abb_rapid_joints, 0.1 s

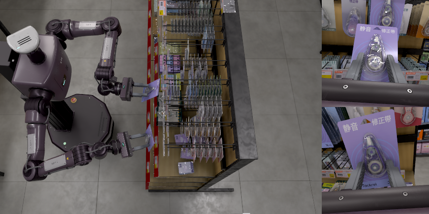R joints 19 78 9 109 -40 -1 94, 613 -357 1216, 92 35 -18, 33 -94 -11, 40. L joints 96 9 -88 101 -47 -91 135, 589 -96 1192, 99 -3 11, -3 -100 -1, 40. Torso joints 680. Base. Camera 689 -689 2490, -1 37 -93, 100 8 2
T_ROB_R: MoveAbsJ [18.9,77.6,8.6,109.2,-40.1,-0.7,94.1], vmax, fine, tool0;
T_ROB_R: g_MoveTo 39.8;
T_ROB_L: MoveAbsJ [95.8,8.9,-87.7,101.4,-47.1,-90.7,134.8], vmax, fine, tool0;
T_ROB_L: g_MoveTo 40.2;
Set_torso [679.6];
Set_base [0.0,0.0,0.0];

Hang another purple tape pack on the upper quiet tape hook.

T_ROB_R: g_MoveTo 33.3;
T_ROB_L: MoveAbsJ [103.9,4.7,-97.2,96.7,-42.9,-93.1,140.0], vmax, fine, tool0;
T_ROB_L: g_MoveTo 33.2;
